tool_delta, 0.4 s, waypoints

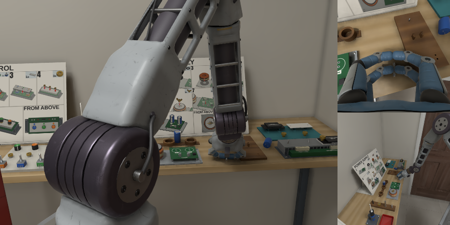R 180 462 954, 12 70 70, 98 0 -17, 0, tips 18 -7 129, 18 5 129, -18 9 131, -18 -8 131. Base. Camera 476, -1 32 95, 100 2 0

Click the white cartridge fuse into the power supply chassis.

R504500496t500513492i500481486m500479485r500522484 B500500500
